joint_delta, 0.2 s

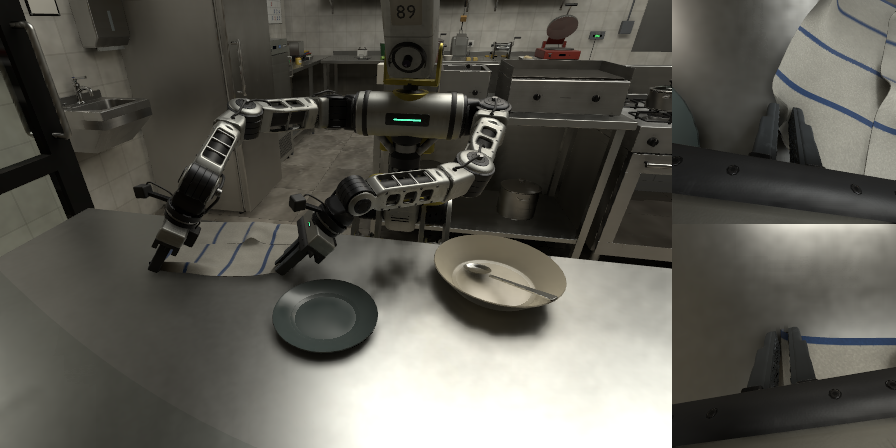R joints 98 38 -115 52 -108 76 -92, 613 -467 17, 19 -54 -82, -94 -35 2, 11. L joints 77 -10 -75 47 -96 49 -19, 568 -209 17, 25 -67 -69, -93 -37 3, 12. Torso joints 358. Camera 1146 39 453, -85 -20 -48, -22 98 -1

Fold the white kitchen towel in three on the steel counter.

R498512497515500499503494 L496501492511492500515494 T499
